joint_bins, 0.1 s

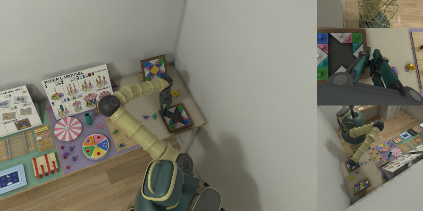R joints 119 -4 -77 124 46 -85 130, 332 -550 892, -27 42 -86, 83 55 1, 10. Torso joints 480. Base. Camera 63 311 2452, 18 -49 -85, -87 -49 10

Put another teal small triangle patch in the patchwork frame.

128 136 124 130 126 131 122 1 128 128 128 128
